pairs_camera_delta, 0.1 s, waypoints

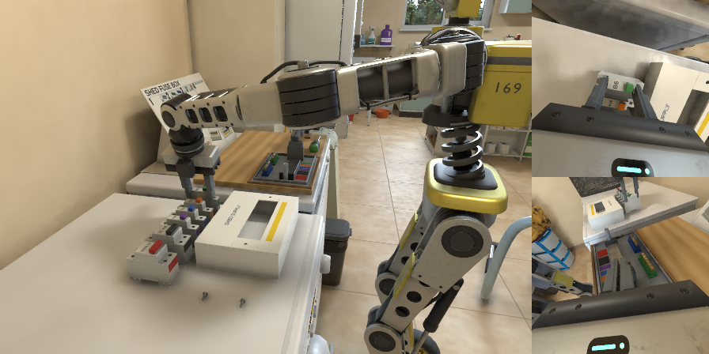R 95 -130 1131, -38 67 -64, -91 -16 38, 3. L -153 36 822, 7 79 61, 97 8 -22, 44. Base. Camera 1277, -1 -92 -39

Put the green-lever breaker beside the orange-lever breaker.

R: position x=+1 y=+4 z=+2 rotation rx=+0.5 ry=+0.2 rz=-0.4 grip=+4 | L: position x=+0 y=+12 z=+5 rotation rx=-0.2 ry=-0.1 rz=+0.1 grip=-10 | base forward=+0 left=+0 turn_left=+0.0
